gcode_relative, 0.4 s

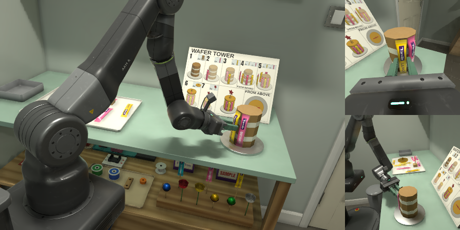R 584 -312 92, 70 -65 -30, -68 -74 3, 23. Base. Camera -304 -429 561, 82 33 -46, 41 -91 9

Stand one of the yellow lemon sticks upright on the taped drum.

G91 G1 X2.0 Y-1.1 Z1.1 A0.0 B0.0 C0.0 S18.2
